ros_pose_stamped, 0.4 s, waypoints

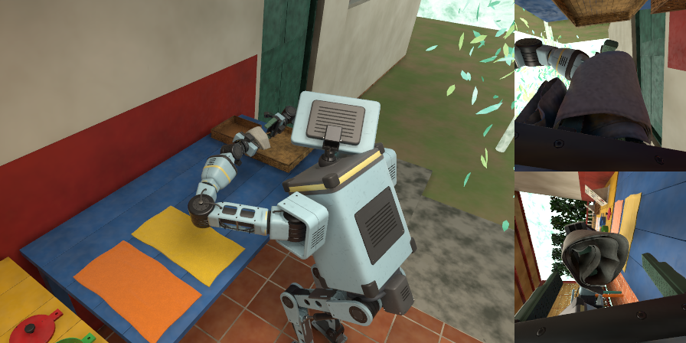R 565 -81 238, -13 98 -13, 36 -7 -93, 108. L 547 -21 251, 22 -97 -13, 93 16 34, 31. Base. Camera -439 1012 1090, 56 -59 -59, -70 -71 5
right_pose: {position: {x: 0.5653, y: -0.0811, z: 0.2378}, orientation: {x: -0.729, y: -0.179, z: -0.072, w: 0.657}}
right_gripper: {position: 0.1080}
left_pose: {position: {x: 0.5471, y: -0.0214, z: 0.2512}, orientation: {x: 0.565, y: 0.497, z: -0.317, w: 0.578}}
left_gripper: {position: 0.0311}
base: {forward: 0.0000, left: 0.0000, turn_left: 0.000}

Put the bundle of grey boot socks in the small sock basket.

right_pose: {position: {x: 0.5586, y: -0.0321, z: 0.2322}, orientation: {x: -0.729, y: -0.179, z: -0.072, w: 0.657}}
left_pose: {position: {x: 0.5473, y: -0.0209, z: 0.2513}, orientation: {x: 0.564, y: 0.497, z: -0.317, w: 0.578}}
left_gripper: {position: 0.0313}
base: {forward: 0.0000, left: 0.0002, turn_left: 0.000}
